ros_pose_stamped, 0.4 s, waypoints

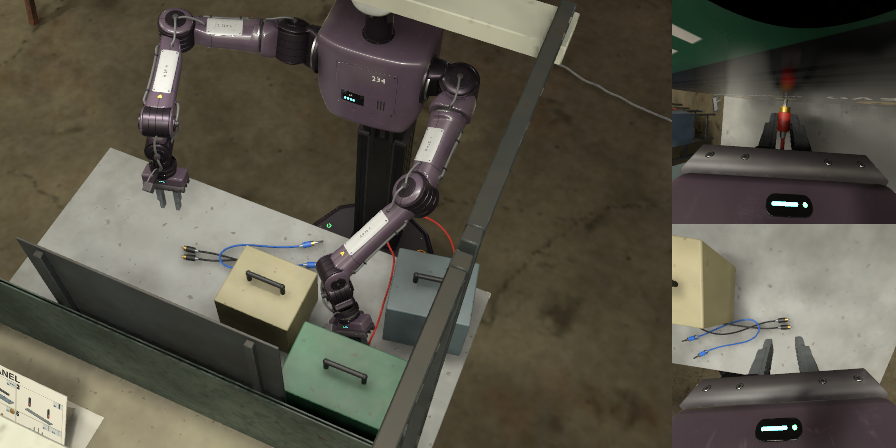R 499 -419 279, 17 5 -98, 18 -98 -2, 31. L 635 186 65, 39 50 -78, -3 -84 -55, 17. Base. Camera 1442 405 2046, -50 -19 -85, -36 93 0
right_pose: {position: {x: 0.4993, y: -0.4186, z: 0.2789}, orientation: {x: -0.992, y: -0.091, z: -0.089, w: 0.018}}
right_gripper: {position: 0.0314}
left_pose: {position: {x: 0.6349, y: 0.1862, z: 0.0652}, orientation: {x: -0.940, y: 0.069, z: -0.186, w: 0.277}}
left_gripper: {position: 0.0166}
base: {forward: 0.0000, left: 0.0000, turn_left: 0.000}

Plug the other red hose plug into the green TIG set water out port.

right_pose: {position: {x: 0.5008, y: -0.4187, z: 0.2781}, orientation: {x: -0.992, y: -0.091, z: -0.088, w: 0.018}}
left_pose: {position: {x: 0.6439, y: 0.1855, z: 0.0645}, orientation: {x: -0.942, y: 0.072, z: -0.186, w: 0.270}}
left_gripper: {position: 0.0004}
base: {forward: 0.0001, left: 0.0003, turn_left: 0.000}
